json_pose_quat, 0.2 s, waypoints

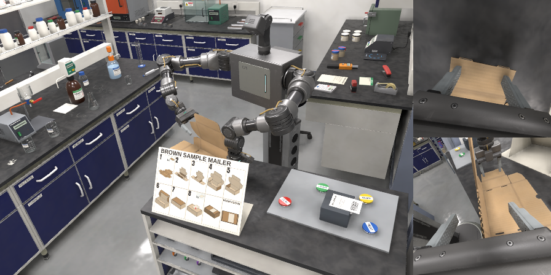R 433 -153 1035, -5 86 -50, 100 2 -7, 100. L 483 177 905, 0 0 -100, 100 1 0, 80. Base. Camera 1415 1117 1995, -53 -65 -54, -73 68 -9
{"right": {"position": [0.433, -0.153, 1.035], "rotation": [0.378, -0.618, -0.606, -0.328], "gripper": 0.100}, "left": {"position": [0.483, 0.177, 0.905], "rotation": [0.002, 0.704, 0.710, -0.001], "gripper": 0.080}, "base": [0.000, 0.000, 0.000]}

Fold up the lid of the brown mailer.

{"right": {"position": [0.428, -0.154, 1.036], "rotation": [0.366, -0.609, -0.617, -0.340]}, "left": {"position": [0.483, 0.177, 0.901], "rotation": [-0.002, 0.706, 0.709, -0.003]}, "base": [0.000, 0.000, -0.001]}
